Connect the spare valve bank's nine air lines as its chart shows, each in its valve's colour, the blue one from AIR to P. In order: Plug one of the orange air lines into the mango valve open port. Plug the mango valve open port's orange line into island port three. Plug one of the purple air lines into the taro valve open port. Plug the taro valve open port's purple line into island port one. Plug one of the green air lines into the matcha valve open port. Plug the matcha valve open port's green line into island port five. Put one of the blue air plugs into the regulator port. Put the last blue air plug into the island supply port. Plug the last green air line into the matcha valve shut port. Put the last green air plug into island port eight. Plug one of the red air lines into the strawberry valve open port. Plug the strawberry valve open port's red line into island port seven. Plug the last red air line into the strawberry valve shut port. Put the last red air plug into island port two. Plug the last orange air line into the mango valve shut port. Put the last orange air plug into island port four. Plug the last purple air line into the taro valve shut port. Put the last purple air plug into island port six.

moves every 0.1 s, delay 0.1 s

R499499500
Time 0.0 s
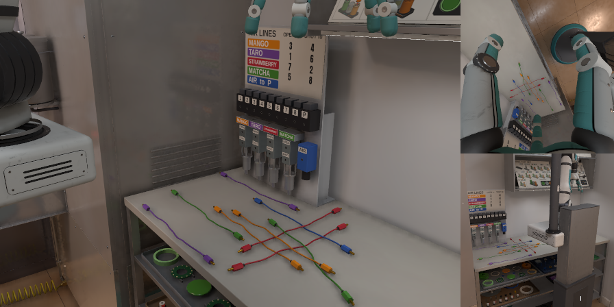C519 R534505389501600500430501571158t500410647i585472647m553573647r447573647l415472647e434436407

B502504498
B506513494
B512526488
B517538482
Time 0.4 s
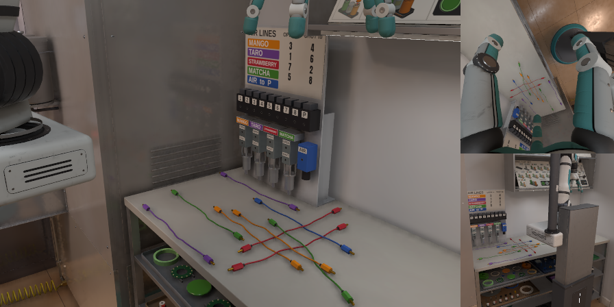C519 R533505390501600500431500572158t500410647i585472647m553573647r447573647l415472647e433436409

B521547478
B524552476
B526554474
B525553474
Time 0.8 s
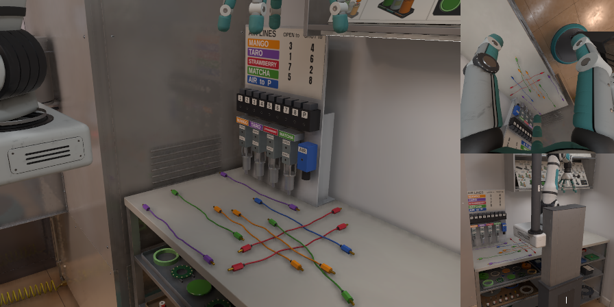C519 R524504404501600500436501576158t500410647i585472647m553573647r447573647l415472647e426436427

B523549477
B519541481
B514531485
B508519491
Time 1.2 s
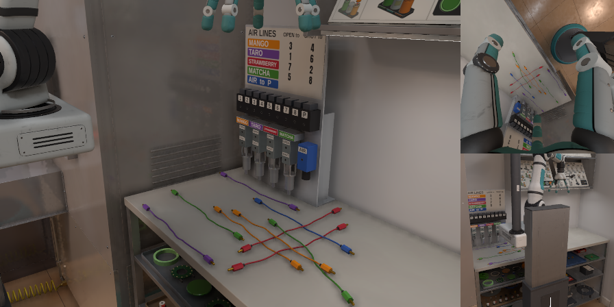C519 R516504419501600499441501581158t500410647i585472647m553573647r447573647l415472647e420436451

hold
hold
hold
hold
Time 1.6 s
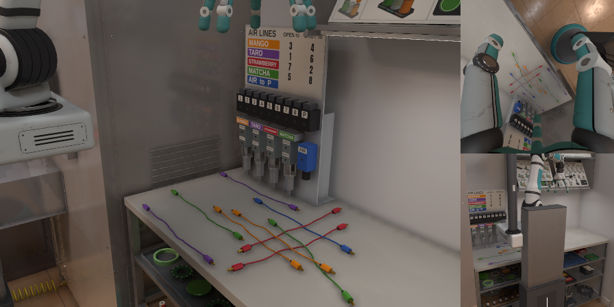C519 R516505418501600500442501581158t500410647i585472647m553573647r447573647l415472647e420436452

hold
hold
hold
hold
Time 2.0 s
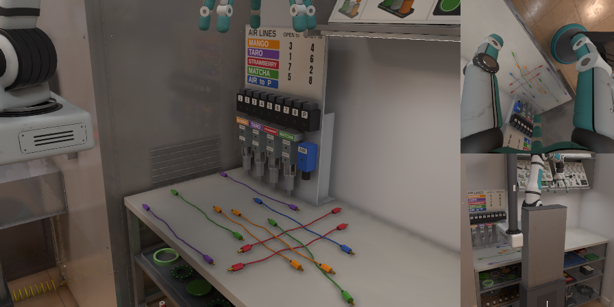C519 R516505419501600500442501581158t500410647i585472647m553573647r447573647l415472647e420436452

hold
R499502500
R499507500e500508500
R499514500e500516500
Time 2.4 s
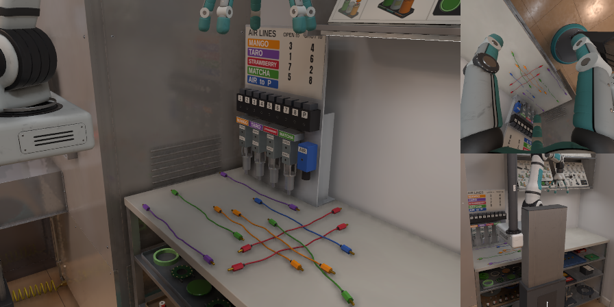C519 R516505418501600500442501581158t500410647i585472647m553573647r447573647l415472647e420436452

R499520500e500521500
R499524500e500521500
R499524500e500521500
R499522500e500521500
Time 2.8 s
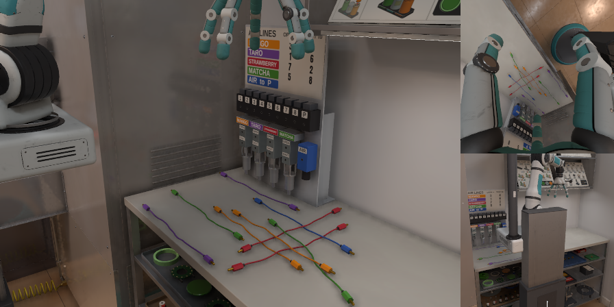C519 R516515418501600500442500581158t500410647i585472647m553573647r447573647l415472647e420444452

R500521500e500521500
R500520500e500521500
R499520500e500521500
R499519500e499521500
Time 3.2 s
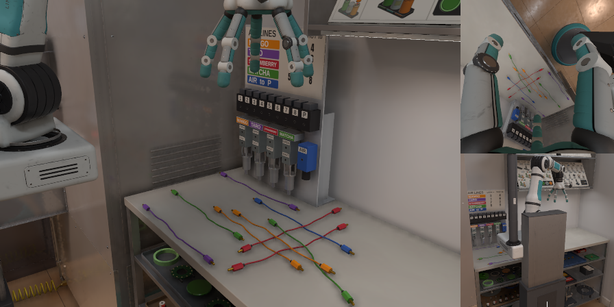C519 R516525418501600500442501581158t500410647i585472647m553573647r447573647l415472647e420453452

R499520500e500521500
R499520500e500521500
R499520500e500521500
R499516500e500521500
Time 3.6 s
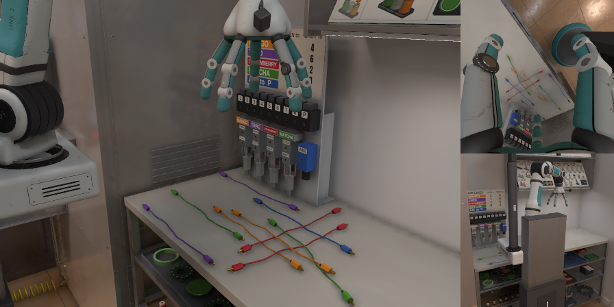C519 R516534418501600500442501581158t500410647i585472647m553573647r447573647l415472647e420463452

R499510500e500518500
hold
hold
hold
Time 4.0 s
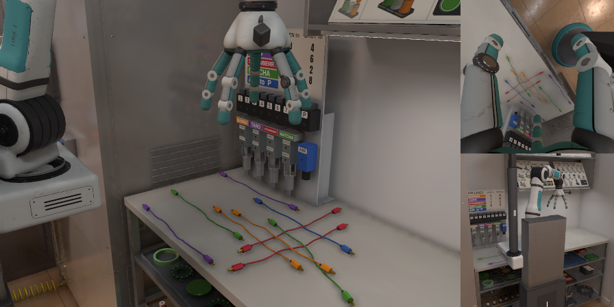C519 R516538418501600500442501581158t500410647i585472647m553573647r447573647l415472647e419470452

hold
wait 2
Ri505498498l495498498
Ri514496493l486496493
Ri518494490l482494490
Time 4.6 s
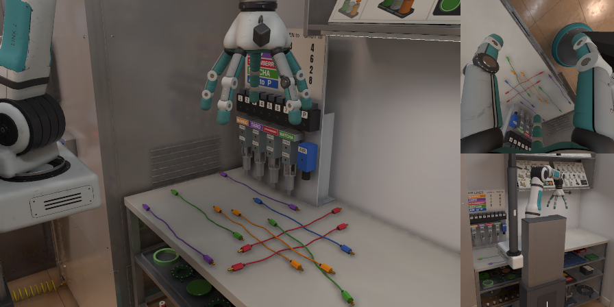C519 R516538418501600500442501581158t500410647i588471646m553573647r447573647l412471646e419469452

Ri520494486l480494486
Ri515495488l485495488
hold
hold
